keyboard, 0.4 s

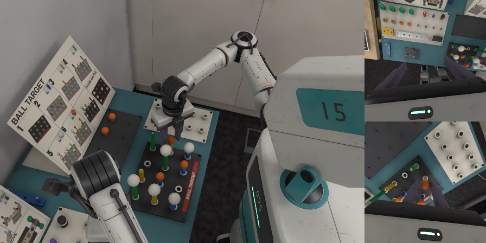R 18 987 666, 0 100 0, 86 0 52, 42. L -105 733 251, 0 100 0, -4 0 100, 128. Camera 1949, 5 80 60, 100 -6 0

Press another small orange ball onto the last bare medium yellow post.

R> a22 r35 w15
